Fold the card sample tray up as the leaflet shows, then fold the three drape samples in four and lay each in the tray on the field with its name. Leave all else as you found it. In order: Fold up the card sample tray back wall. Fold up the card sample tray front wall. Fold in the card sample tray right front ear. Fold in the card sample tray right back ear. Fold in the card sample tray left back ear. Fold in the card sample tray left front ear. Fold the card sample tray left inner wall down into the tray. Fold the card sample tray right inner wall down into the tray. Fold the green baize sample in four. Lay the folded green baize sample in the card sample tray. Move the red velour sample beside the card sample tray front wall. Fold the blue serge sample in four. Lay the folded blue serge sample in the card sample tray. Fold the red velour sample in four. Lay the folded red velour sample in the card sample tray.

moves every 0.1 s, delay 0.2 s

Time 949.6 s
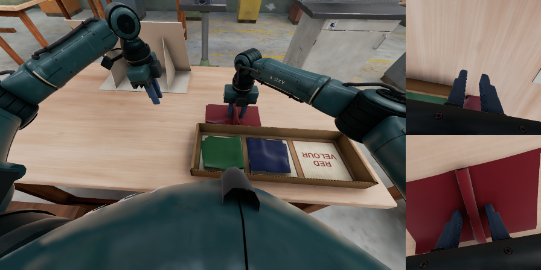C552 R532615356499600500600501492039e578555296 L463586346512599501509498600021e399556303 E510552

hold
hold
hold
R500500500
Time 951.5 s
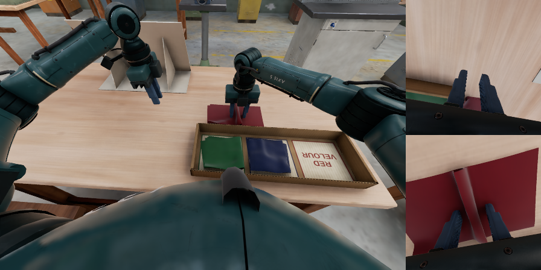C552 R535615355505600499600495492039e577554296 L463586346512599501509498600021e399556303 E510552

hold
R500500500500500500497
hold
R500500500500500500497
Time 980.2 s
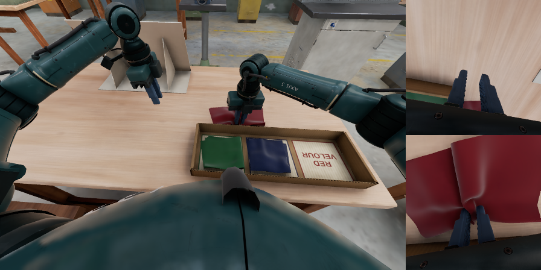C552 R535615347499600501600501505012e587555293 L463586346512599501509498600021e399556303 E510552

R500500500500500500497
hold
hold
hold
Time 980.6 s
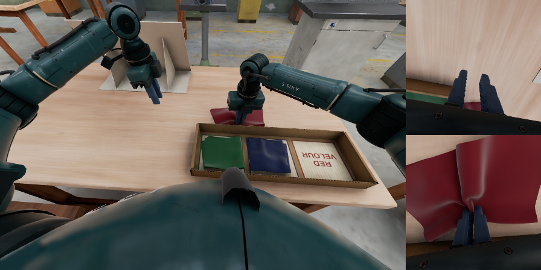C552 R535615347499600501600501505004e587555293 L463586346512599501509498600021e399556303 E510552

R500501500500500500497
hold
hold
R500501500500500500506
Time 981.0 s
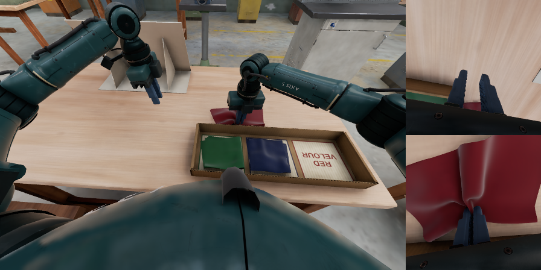C552 R535615347499600500600501505003e587555293 L463586346512599501509498600021e399556303 E510552

hold
R500498501500500500504
R499494502
R499491503
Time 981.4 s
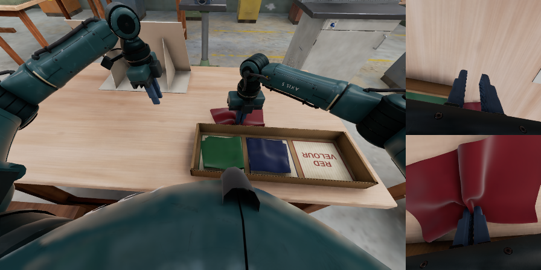C552 R535615347499600500600501505004e587555293 L463586346512599501509498600021e399556303 E510552

R499490504
R499490504
R499490503
R499489503
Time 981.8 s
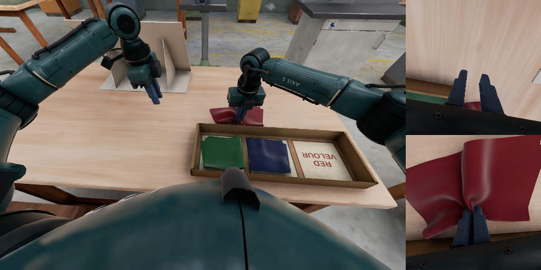C552 R535611348499600500600501505004e586554293 L463586346512599501509498600021e399556303 E510552

R500489503
R500490503
R500490503
R500489503
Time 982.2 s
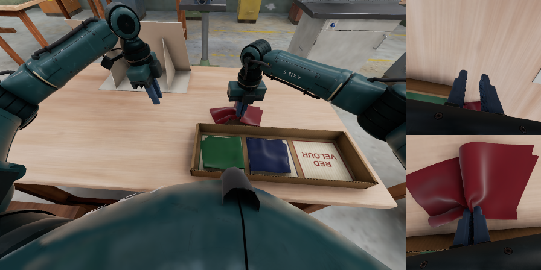C552 R534607350499600500600501505004e586552294 L463586346512599501509498600021e399556303 E510552

R500489503
R500492503
hold
hold
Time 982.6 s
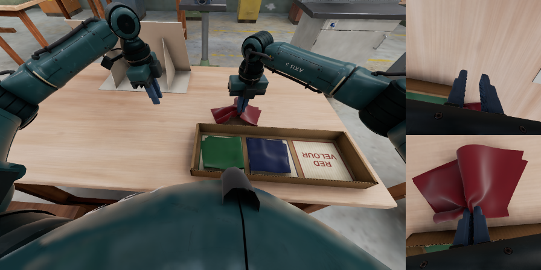C552 R534602351499600501600501505004e585549295 L463586346512599501509498600021e399556303 E510552

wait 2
R500494500
R501488501
R501485502
R501486501499500499500
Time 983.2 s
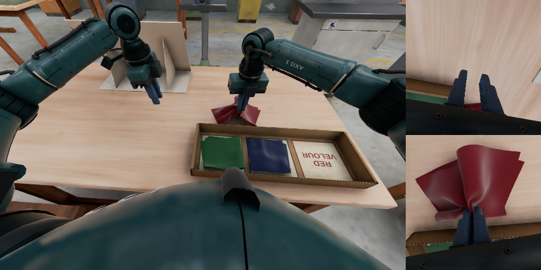C552 R534601351499600501600501505004e584549295 L463586346512599501509498600021e399556302 E510552

R500487501
R500486502
R500486502
R500486501
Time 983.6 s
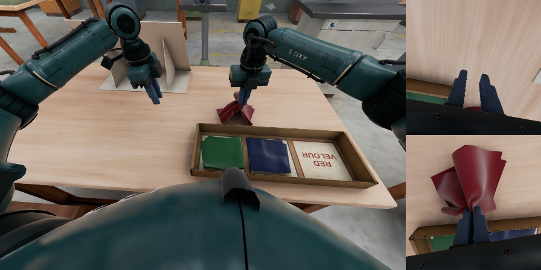C552 R535595352500600500600500504004e584545295 L463586346512599501509498600021e399556303 E510552

R500486501
R501485502
R500486502
R500486502
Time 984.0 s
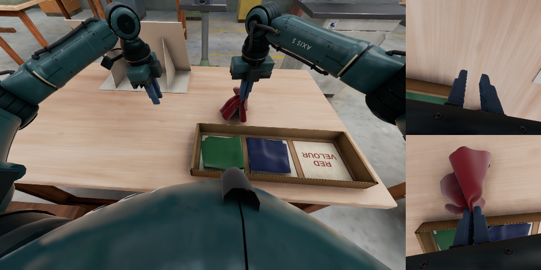C552 R535589352500600500600500505004e583542296 L463586346512599501509498600021e399556303 E510552

R500486501
R500486501
R500486501
R500486501
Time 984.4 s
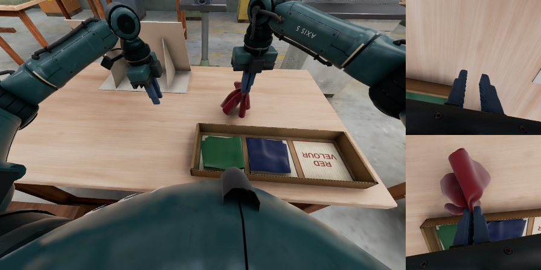C552 R535583353500600500600500505004e582539296 L463586346512599501509498600021e399556303 E510552

R501491500
hold
hold
hold
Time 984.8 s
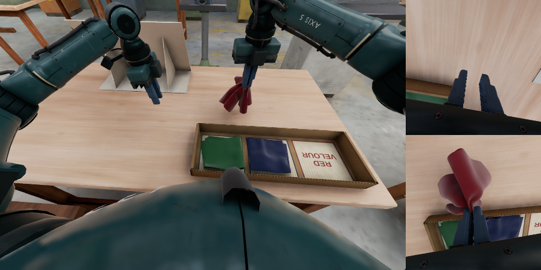C552 R535578353500600500600500505004e581537296 L463586346512599501509498600021e399556303 E510552

hold
hold
hold
hold
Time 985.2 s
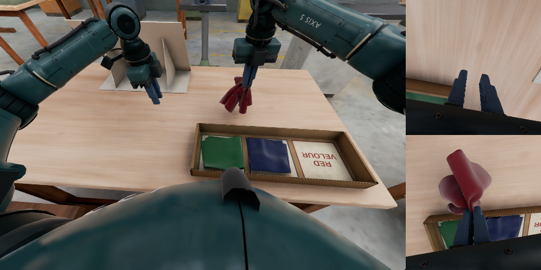C552 R535578353500600500600500505004e581537296 L463586346512599501509498600021e399556303 E510552

hold
hold
hold
hold
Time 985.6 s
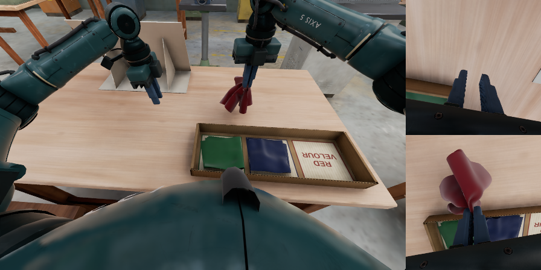C552 R535578353500600500600500505004e581537296 L463586346512599501509498600021e399556303 E510552

hold
hold
R498500500501494500500
R497499500501488501500
R497499500501485502500
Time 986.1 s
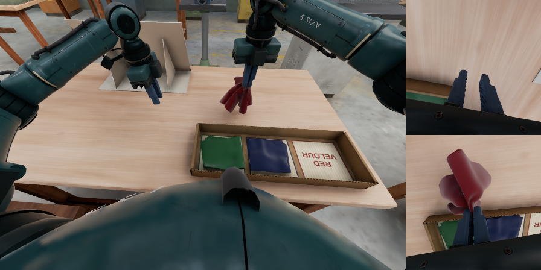C552 R535578353500600500600500505004e581537296 L463586346512599501509498600021e399556303 E510552

R497499501501485502500
R496499501502485501500
R496499500502485501500
R497498500502485502500
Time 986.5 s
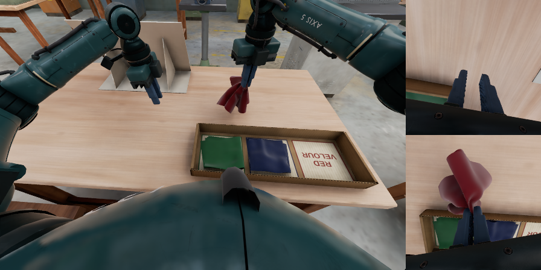C552 R534578354498600501597502524004e582537296 L463586346512599501509498600021e399556303 E510552

R497499500501485502500
R497499500501485502500
R496499500501485501500
R496499500501485501500
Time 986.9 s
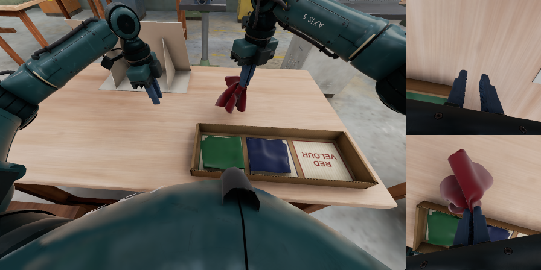C552 R532577354495600503590503544003e582537296 L463586346512599501509498600021e399556303 E510552

R496499500502485502500
R497499500502485502500
R497500500501485502500
R496500500501485501500
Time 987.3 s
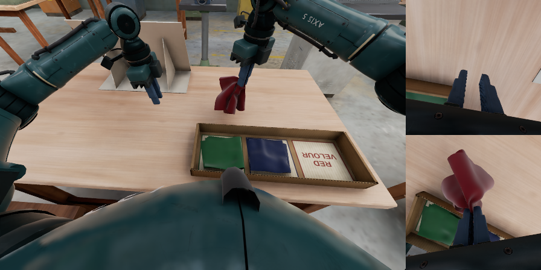C552 R530577354493600504578504563003e583537296 L463587346512599501509498600021e399556303 E510552

R496500500501485501500
R497499500502485501500
R497499500502485502500
R497499500501485502500
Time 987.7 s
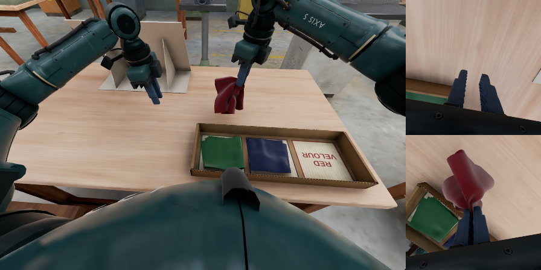C552 R529577354490599503562504578003e583537296 L463587346512599501509498600021e399556303 E510552

R497499500501485501500
R496498500501485501500
R496498500502485502500
R496498500502485502500
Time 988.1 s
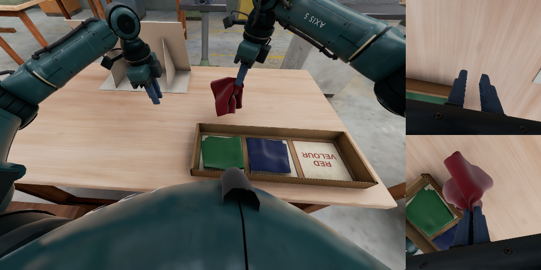C552 R528577354487599503544503590003e583538296 L463586346512599501509498600021e399556303 E510552

R497499499502485502500
R496499499501485501500
R497499500501486501500
R498499500501491501500
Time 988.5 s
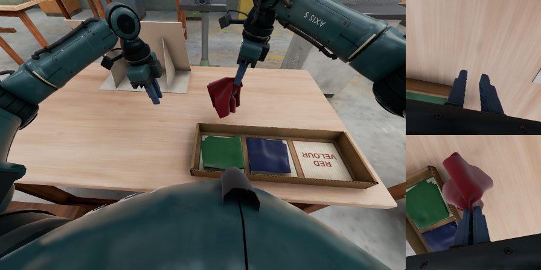C552 R526576354484599502523502597003e582538296 L463586346512599501509498600021e399556303 E510552

hold
hold
hold
hold
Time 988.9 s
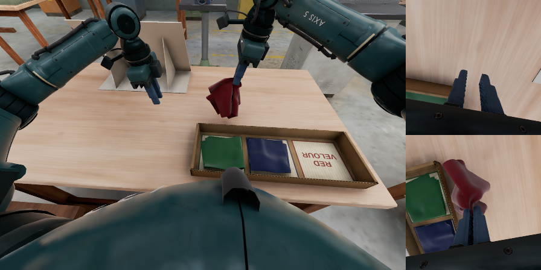C552 R525575353482598501510500600003e582538296 L463586346512599501509498600021e399556303 E510552

hold
hold
hold
hold
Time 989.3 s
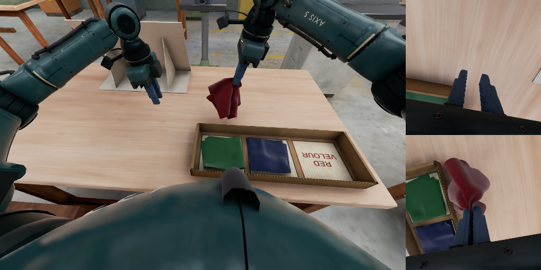C552 R525576353482598501510501600003e582538296 L463586346512599501509498600021e399556303 E510552

hold
hold
hold
hold
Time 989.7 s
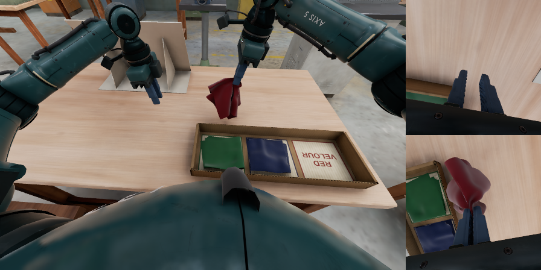C552 R525576353482598501510501599003e582538296 L463586346512599501509498600021e399556303 E510552

hold
hold
hold
hold
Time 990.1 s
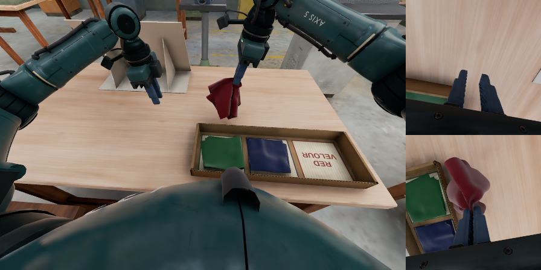C552 R525576353482598501510501599003e582538296 L463586346512599501509498600021e399556303 E510552

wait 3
R500498500499507499500 L503499500499500497539
R501496500498514499500 L506497501499500493500
R501495500498518498500 L508497501499500492500
R501495500499518498500 L508497501499500492500
R501496500499518498500 L509496502499500492500
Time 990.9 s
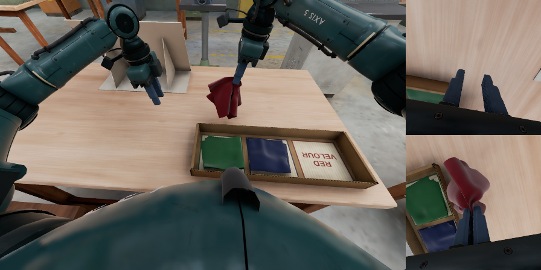C552 R525575353483599502520502598003e582537296 L465586346517599500509499600034e399557302 E510552

R501496500498518499500 L508496502500500492500
R501495500498518499500 L509496502500500491500
R501494500498518499500 L509496502499500491500
R501495500499518498500 L509496502499500492500
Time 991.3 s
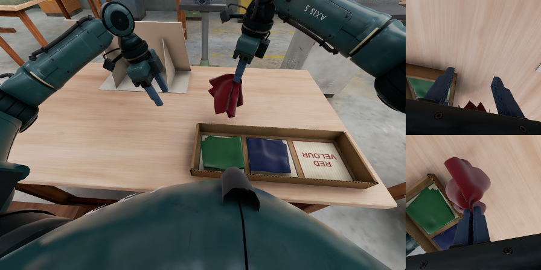C552 R526573353486599503545503589003e581536296 L468584347528596499509498600060e399558302 E510552

R500496500499517498500 L508497501499500492500
R500495500498517499500 L508497501499500492500
R500494500498518499500 L507496502499500492500
R500494500498518499500 L509495502499500492500
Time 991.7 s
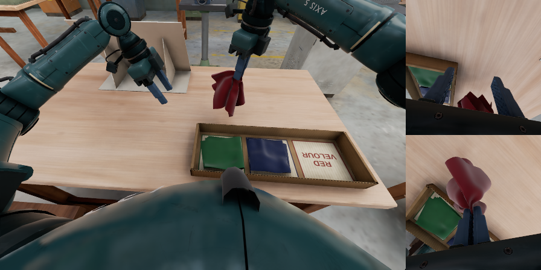C552 R526571354490599504566503575003e580534296 L472583348540592498509499600060e398560301 E510552

R501495500499518498500 L509496502500500492500
R501496500498518498500 L509496501500500491500
R501496500498518498500 L508496501499500491500
R500495500498517499500 L507496502499500492500
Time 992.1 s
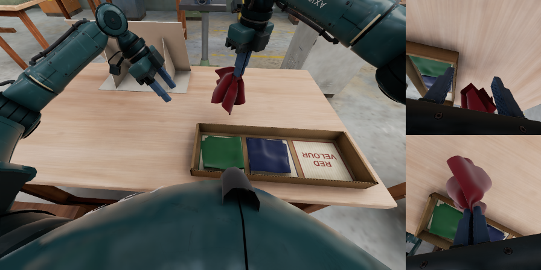C552 R526569354492600504583504555003e579532296 L475581349550587497509499600060e398562300 E510552

R500494500499517499500 L507497502499500492500
R501495500499518498500 L508497501499500492500
R501495499498518498500 L508496501499500492500
R501495499498518499500 L508496501499500492500
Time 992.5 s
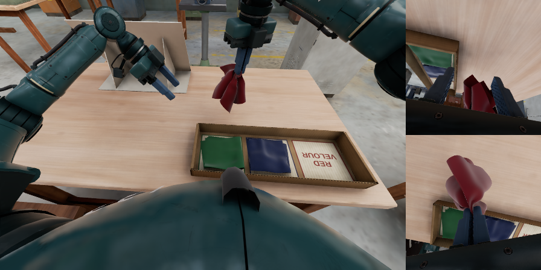C552 R527566353495600503595503532003e577530297 L478579349560580496509499600060e398564299 E510552

R500495499499518499500 L507495502500500491500
R500495500499518498500 L507495502500500491500
R500495500498518498500e494490499 L507495502499499492500
R500496500499517499500e496489499 L508496501499500492500
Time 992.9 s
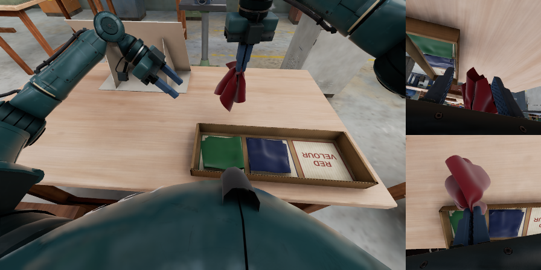C552 R527565353498600502600502506003e575528297 L481578350569572495509499600060e399566299 E510552

R501496499500518500500 L508496501499500492500
R501496499500518500500 L508496502499500492500
R501496500500518500500 L508495502499500491500
R500496500500518500500 L508495502499500491500
